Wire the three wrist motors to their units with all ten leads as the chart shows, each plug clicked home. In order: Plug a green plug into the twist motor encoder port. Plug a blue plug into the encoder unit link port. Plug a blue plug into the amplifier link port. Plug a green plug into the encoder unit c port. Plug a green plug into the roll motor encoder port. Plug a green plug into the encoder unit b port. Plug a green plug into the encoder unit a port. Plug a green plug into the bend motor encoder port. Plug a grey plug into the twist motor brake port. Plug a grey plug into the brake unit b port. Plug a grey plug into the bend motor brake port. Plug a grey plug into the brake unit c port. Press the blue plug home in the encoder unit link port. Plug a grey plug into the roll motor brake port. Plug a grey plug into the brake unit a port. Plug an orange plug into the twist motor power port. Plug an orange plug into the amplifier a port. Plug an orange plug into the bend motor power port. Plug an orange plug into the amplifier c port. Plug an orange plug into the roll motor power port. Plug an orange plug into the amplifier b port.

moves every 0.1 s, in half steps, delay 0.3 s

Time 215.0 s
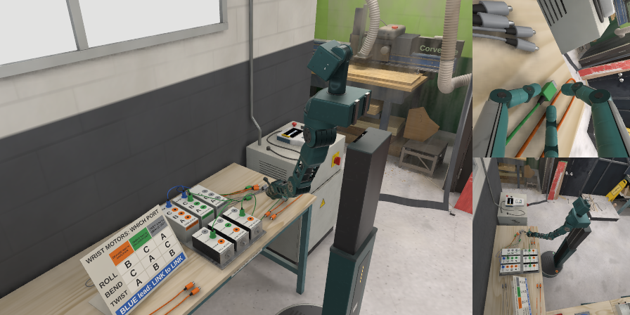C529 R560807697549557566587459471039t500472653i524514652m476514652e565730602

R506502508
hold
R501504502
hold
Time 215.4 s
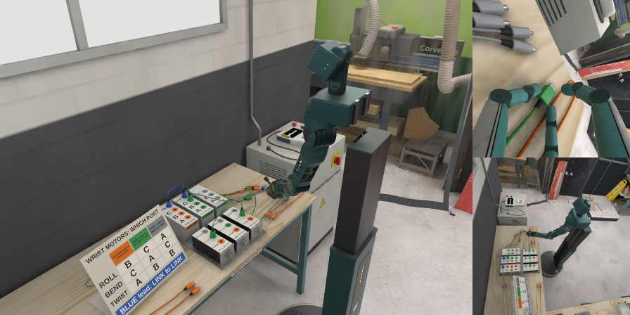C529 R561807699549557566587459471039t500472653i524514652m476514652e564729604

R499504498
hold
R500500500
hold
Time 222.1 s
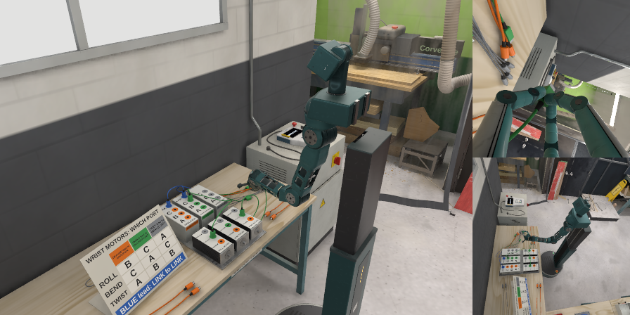C529 R520769690512519597522404516011t500481651i497498647m483510652e561734587

R463476485505480476500t499520489i498498498m522480483
R464478487505480476500t499519490i498498499m522480484
R466480486504480474500t499519490i498498499m522480484
R464480487504480474500t499520489i498498498m522480483
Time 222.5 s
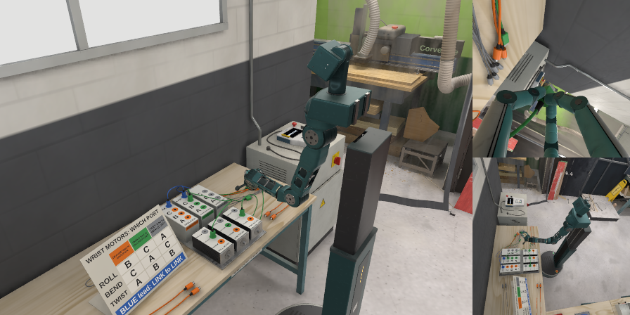C529 R513764687501515599502401515011t500481651i497498647m483510652e560734586

R464480487505480476500t499521489i498498498m522480483
R467482488505480476500t499520489i498498498m522480482
R468484485504480474500t499519490i498498499m522480483
R468486485506482474500t499520489i497497498m522480483
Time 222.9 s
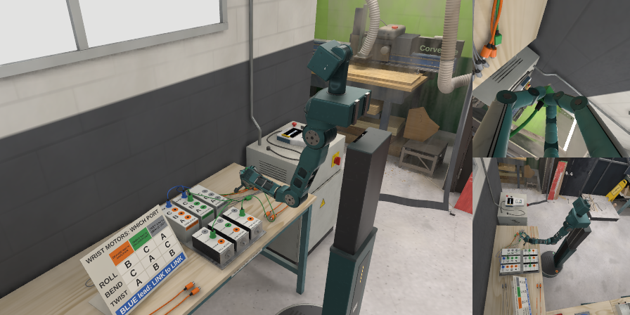C529 R505760684488512599482402510011t500481651i497498647m483510652e558734585

R467488483504482474500t499521489i497497498m522480483
R468490485504480474500t499521488m523479482
R469492487504480474500t499521489i497497498m522479482
R469496487503480475500t499521489i497497498m522479483
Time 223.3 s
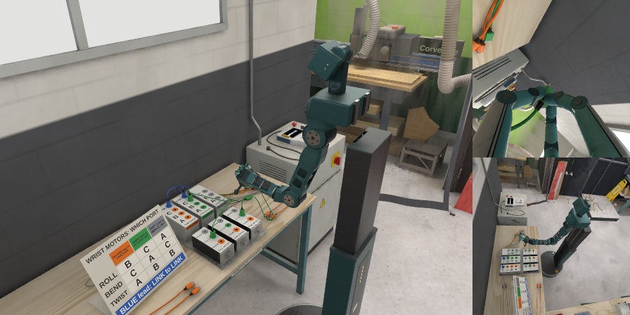C529 R498756680477511597463407502011t500481651i497498647m483510652e557734585

R469500487503482475500t499521489i497497498m522479483
R468502485503482475500t499521489i498498498m522479482
R468504485503480475500t499521489i498498498m522479482
R468504485503480475500t499521488i498498498m522479482
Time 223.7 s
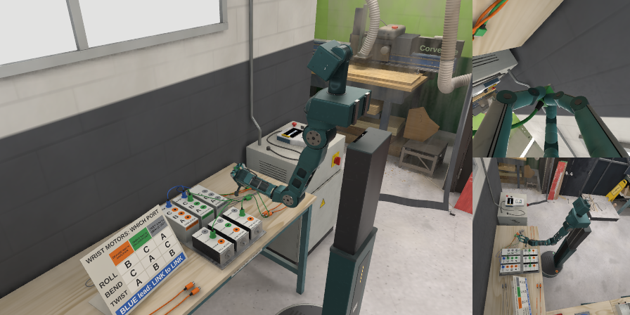C529 R491755677465515593447416493011t500481651i497498647m483510652e555733585

R466504486503480475500t499521489i498498499m522479483
R468504485503480475500t499521489i498498499m522479483
R467506483502480473500t499521489i498498499m522479483
R467508483502480473500t499521489i498498499m522479483
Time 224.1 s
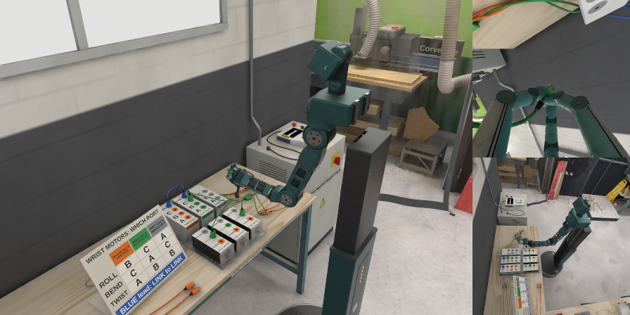C529 R483756674456520587434427483011t500481651i497498647m483510652e553733585

R467508483503480475500t499521489i498498499m522479483
R470508484503480475500t499521489i499498499m522479483
R475506487502482480500t499521488i499498498m522478482
R486504493500490489500t499521488i499498498m522478482
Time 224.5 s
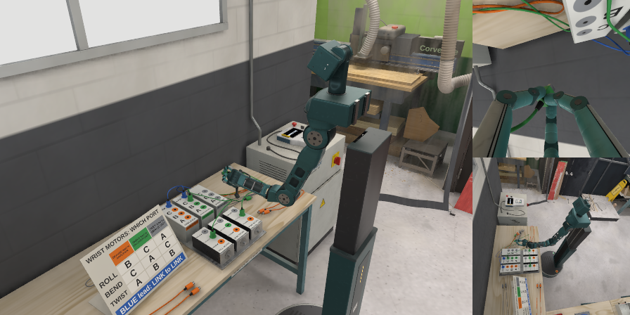C529 R476758670448528581424441471011t500481651i497498647m483510652e550732585

Rt499521488i499498499m522478482
Rt499521488i498498499m522478482
Rt499521488i498498499m523478482
R500500500502500499500t499522488i497497498m523478481
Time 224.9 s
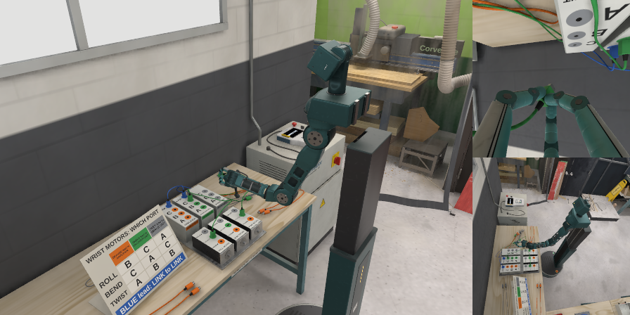C529 R472759668444534575421451463011t500481651i497499647m483510652e548731586

R491502493501494491500t499522488i497497498m524477481
R478506488501486482500t499522487i497497498m524477480
R472508484503480477500t499522487i497497498m524477480
R471510482503478475500t499522487i498497498m523477480
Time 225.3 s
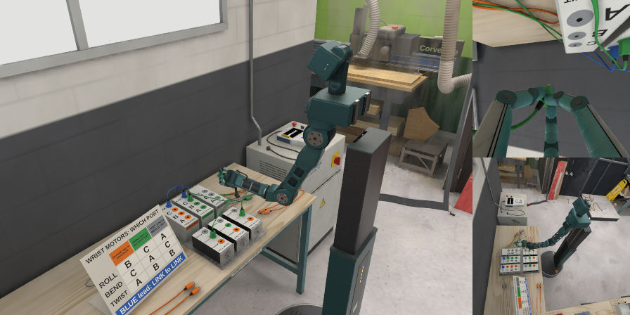C529 R472759668444534575421452462011t500481651i497498647m483510652e548731586

R471512482503480475500t499522487i498497498m523477480
R470510484503480475500t499522487i498498498m523477480
R472510484503480475500t499522487i498498498m523477480
R471510482503480475500t499522488i498498499m523477481
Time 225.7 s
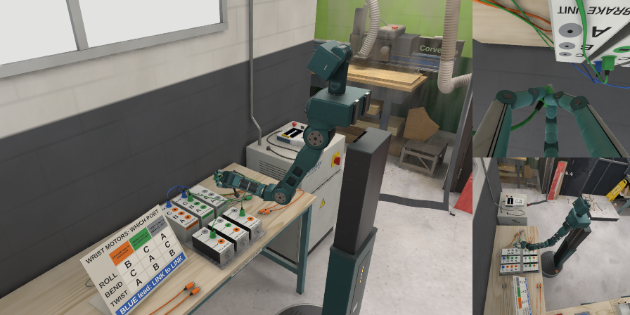C529 R466761664440542568420466451011t500481651i497498647m483510652e546730586

R471510482503478475500t499522488i498498499m523477481
R473508481503478475500t499522488i498498499m523477481
R475510482503480475500t499522488i498498499m523477481
R477510481503480477500t499522488i498498499m523477481
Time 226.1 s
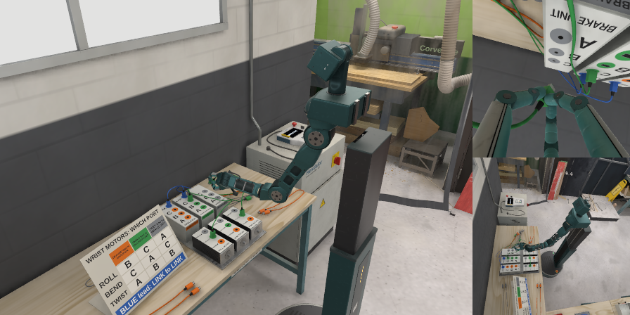C529 R459764660439552560424481438011t500481651i497498647m484510652e541728587

R477510481503478477500t499522488i499498499m523477481
R475508482503478475500t499522488i499498499m523477481
R475508482501478476500t499522488i499498499m523477481
R477508481502478478500t499522487i499498499m523477480
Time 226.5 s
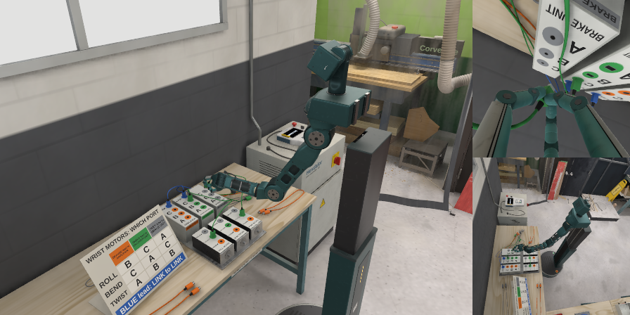C529 R454766656441562552432496427011t500481651i497498647m484510652e537726587

R479510481503478477500t499522487i499498499m523477480
R479512481503478477500t499522487i499498499m523477480
R476512480503478477500t499522487i499498499m523476480
R476512480502478478500t499522487i499498499m523476480
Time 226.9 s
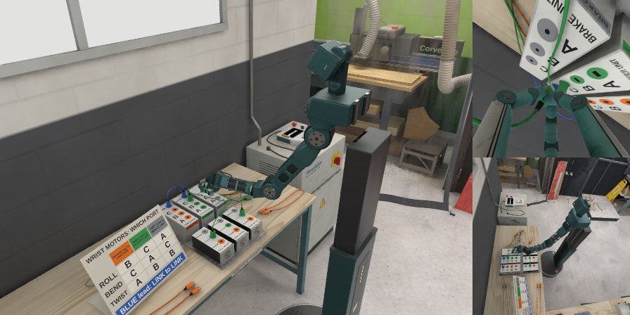C529 R450769652445571543445508417011t500481651i497498647m484510651e533724588

R476510480502478478500t499522487i499498499m523476480
R481510480503478477500t499522487i499498499m523476480
R487506484503482481500t499522487i499498499m523476480
R491502489502488488500t499522487i499498499m523476480
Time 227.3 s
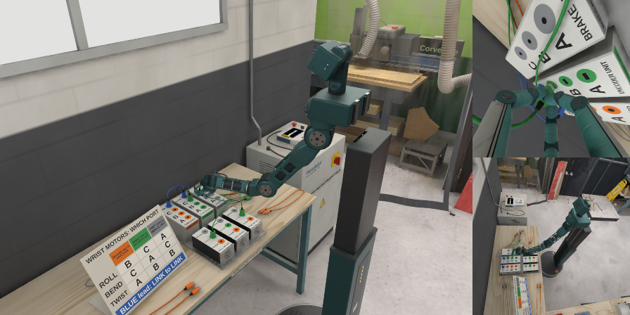C529 R445771647451579537462518409011t500481651i497498647m484510651e528721588

R495502493500494494500t499522488i500498500m523476481
Rt499522488i500498500m523476481
Rt499522488i500498500m523476481
Rt499522487i499498499m523476480
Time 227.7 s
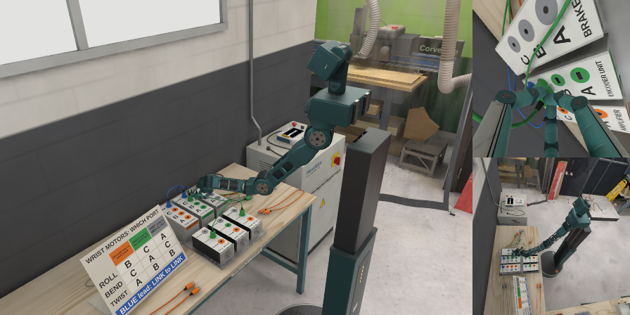C529 R442773644457584533475524406011t500481651i497498647m484510651e525718588

Rt499522487i499498499m523476480
Rt499522487i499498499m523476480
Rt498522487i500498499m523476480
Rt498522487i500498499m523476480
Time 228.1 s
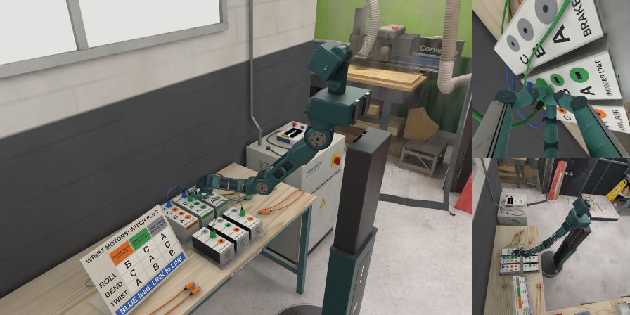C529 R442773644457584532475524406010t500481651i498499647m484510651e524718588

Rt498522488i500498500m523476481
R500504500t498522488i500498500m523476480
R500508500499498498500t498522488i500498500m523476480
R499512498t498522487i500498499m523476480
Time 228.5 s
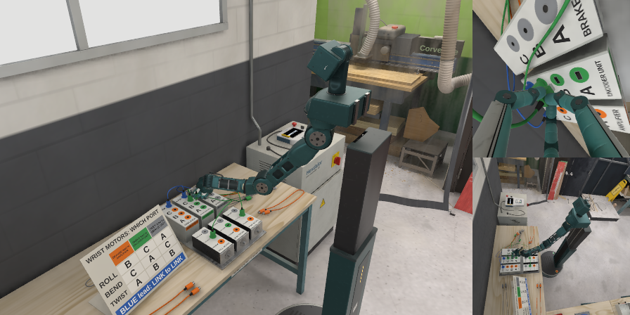C529 R442773644457584532475523406010t500481651i498499647m484510651e524718588

R499512498497498499500t498522487i500498499m523476480
R499512498497498499500t498522488i500498500m523476481
R501508502t498522488i500498500m523476481
R501506502t498522488i499498500m523476481
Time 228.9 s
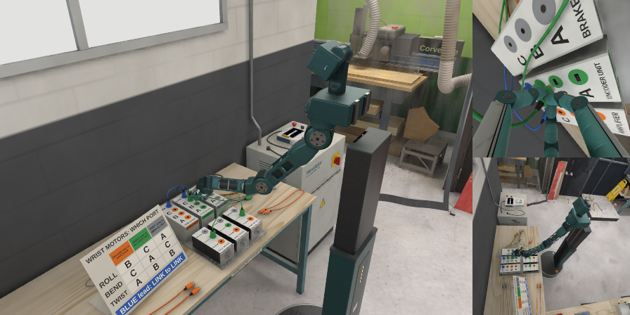C529 R442775644457585532476523406010t500481651i498499647m484510651e524717588

R502506499t498522487i500498499m523476480
R499506498t498522487i500498499m523476480
Rt498522488i500498499m523476480
R500500500t498522488i499498500m523476481
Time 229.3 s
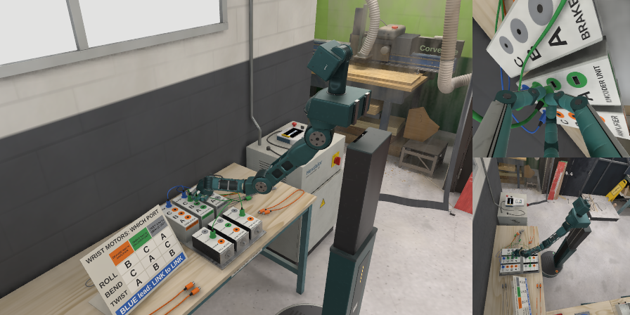C529 R442777644458585530477522405010t500481651i498499647m484510652e523717589

Rt498522488i499498500m523476481
Rt498522488i499498500m523476481
Rt498522488i500498499m523476480
Rt498522488i499498499m523476480
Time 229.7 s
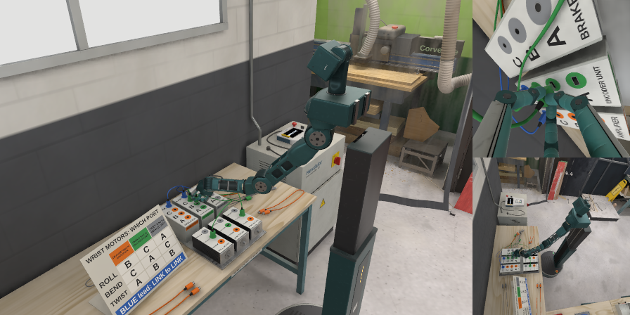C529 R442777644457585530477522405010t500481651i498499647m484510652e523717589

R501502502t498522488i499498499m523476480
Rt498522488i499498499m523476480
R501502502t498522488i499498499m523476480
R500502500t498522488i499498499m523476480
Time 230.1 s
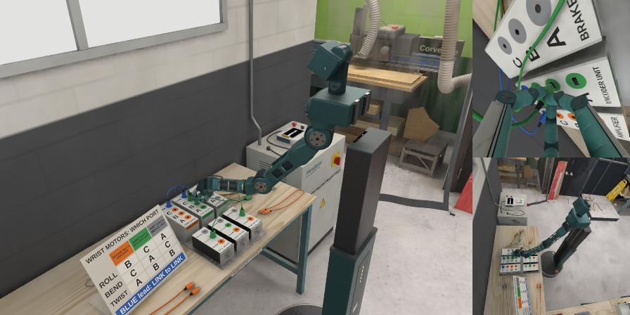C529 R442777644458585530477522405010t500481651i498499647m484510651e523717589

R500502500t498522488i499498499m523476481
R500502500t498522488i499498499m523476481
R500502500t498522488i499498499m523476481
R500502500t498522488i499498499m523476480
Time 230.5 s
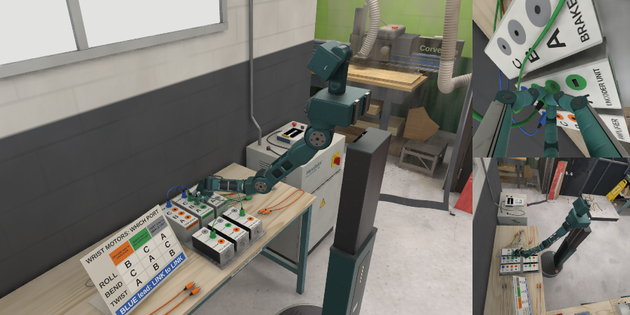C529 R442778644458585530477522405010t500481651i498499647m484510651e523717589

R500504500t498522488i499498499m523476481
Rt498522488i499498499m523476481
R500506500t498522488i499498499m523476481
Rt498522488i499498499m523476481
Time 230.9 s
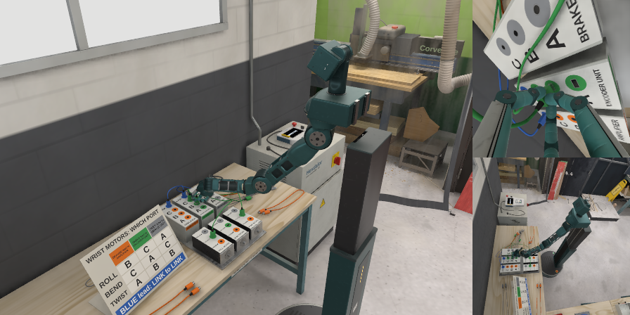C529 R442778644458585530477522405010t500481651i498499647m484510651e523717589

R500506500t498522488i499498499m523476481
R500506500t498522488i499498499m523476481
Rt498522488i499498499m523476481
Rt498522488i499498499m523476481
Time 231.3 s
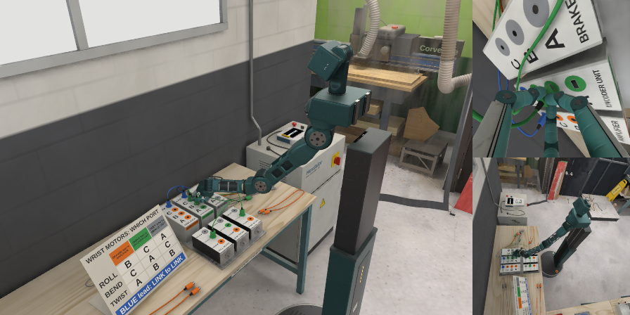C529 R442779644457585531477522405010t500481651i498499647m484510651e523716589

Rt498522488i499498499m523476481
Rt498522488i499498499m523476481
Rt498522488i499498499m523476481
R500504500t498522488i499498499m523476481
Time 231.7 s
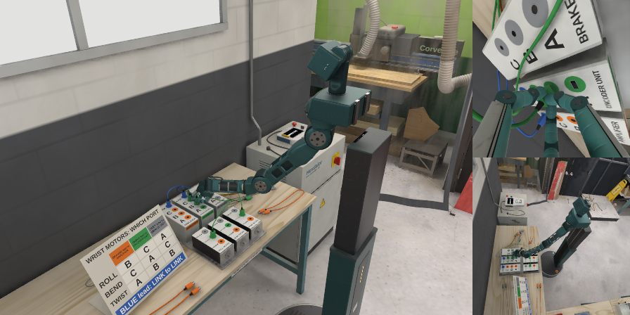C529 R442779644457585531477522405010t500481651i498499647m484510651e523716589

R501506502t498522488i499498499m523476481
R501508502t498522488i499498499m523476481
Rt498522488i499498499m523476481
R500508500t498522488i499498499m523476481
R500510500t498522488i499498499m523476481
Rt498522488i499498499m523476481
R501512502t498522488i499498499m523476481
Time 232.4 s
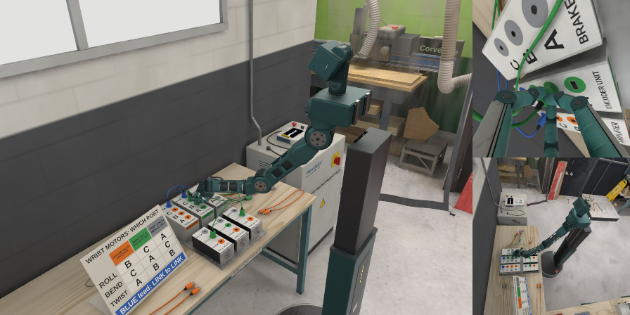C529 R442779644457585531477523405010t500481651i498499647m484510651e523716589

Rt498522488i499498499m523476481
R501514502t498522488i499498499m523476481
R498514501t498522488i499498499m523476481
R498514501t498522488i499498499m523476481
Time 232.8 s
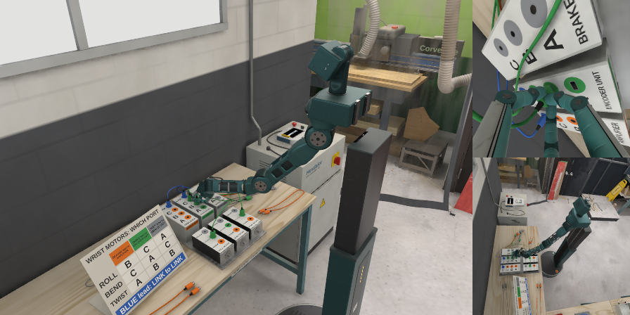C529 R442780644457585531477523405010t500481651i497499647m484510651e522716589

R498516501t498522488i499498499m523476480
R501518502t498522488i499498499m523476480
Rt498522488i499498499m523476481
R503514501t498522488i499498499m523476481
